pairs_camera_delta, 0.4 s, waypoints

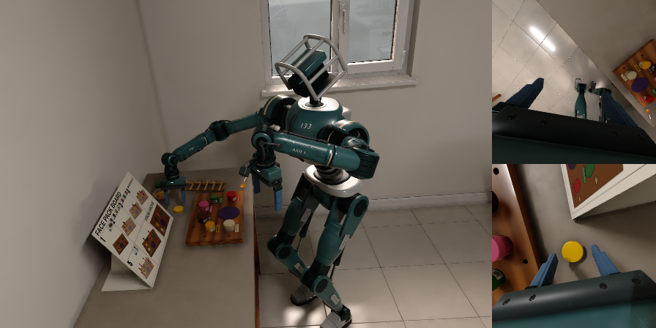R -328 181 1776, 9 96 25, -100 8 4, 64. L 67 106 1195, 9 88 47, -51 -37 78, 110. Base. Camera 1017, -9 -88 -47

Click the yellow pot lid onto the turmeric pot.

R: position x=+6 y=+23 z=+12 rotation rx=+0.0 ry=-0.1 rz=+0.0 | base forward=+0 left=+0 turn_left=+0.0
